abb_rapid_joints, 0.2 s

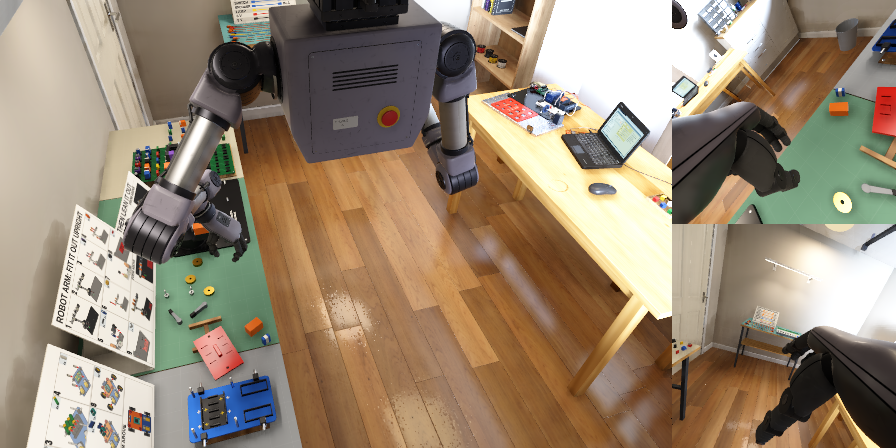R joints -8 14 136 10 -64 29, 473 -277 1246, 43 27 -86, 90 -22 38, 96, tips 15 -12 123, 26 105 124, 5 106 125, -16 106 122, -40 102 103. L joints -46 37 126 55 -76 -95, 109 325 980, 4 15 -99, 33 93 15, 36, tips 15 -21 124, 23 -73 125, 5 -72 125, -11 -40 66, -27 -38 59. Torso joints 795. Base. Camera -835 262 1947, 70 -19 -69, -27 -96 0
T_ROB_R: MoveAbsJ [-7.9,14.1,135.9,10.1,-64.1,28.9], vmax, fine, tool0;
T_ROB_R: g_MoveTo 96.0;
T_ROB_R: Set_thumb [15.0,-12.0,123.1];
T_ROB_R: Set_index [25.9,105.4,124.4];
T_ROB_R: Set_middle [5.0,106.2,125.3];
T_ROB_R: Set_ring [-16.1,106.2,121.7];
T_ROB_R: Set_little [-39.7,102.0,103.2];
T_ROB_L: MoveAbsJ [-46.3,36.8,125.8,54.6,-76.2,-95.2], vmax, fine, tool0;
T_ROB_L: g_MoveTo 36.1;
T_ROB_L: Set_thumb [15.0,-21.3,124.1];
T_ROB_L: Set_index [22.8,-72.6,125.2];
T_ROB_L: Set_middle [5.0,-72.2,125.1];
T_ROB_L: Set_ring [-11.3,-40.3,66.0];
T_ROB_L: Set_little [-27.2,-38.1,59.0];
Set_torso [795.3];
Set_base [0.0,0.0,0.0];

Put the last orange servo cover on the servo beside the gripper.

T_ROB_R: MoveAbsJ [-8.0,14.2,135.9,10.2,-64.0,29.0], vmax, fine, tool0;
T_ROB_L: MoveAbsJ [-47.3,26.6,121.9,48.0,-86.1,-114.3], vmax, fine, tool0;
T_ROB_L: g_MoveTo 35.9;
T_ROB_L: Set_thumb [15.0,-22.0,124.1];
T_ROB_L: Set_index [22.8,-72.8,125.2];
T_ROB_L: Set_ring [-11.4,-40.2,65.7];
T_ROB_L: Set_little [-27.2,-38.1,59.1];
